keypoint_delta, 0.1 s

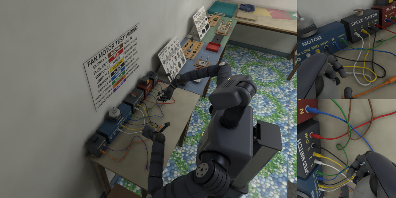R 78 1020 1045, -83 8 -55, 4 100 8, 11, tips 17 29 106, 17 65 108, 7 44 74, -10 41 66, -21 38 59. L 34 1089 781, 17 89 42, 76 15 -63, 10, tips 18 -29 106, 18 -65 108, 6 -43 74, -10 -40 66, -21 -39 60. Camera 1166, 1 70 71, 100 -1 0

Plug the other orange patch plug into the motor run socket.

R500500500t500500500i500500500m499500500r500500500l500500500 L526517535499501498498502497t500500500i500500500m500500500r500500500l500500500
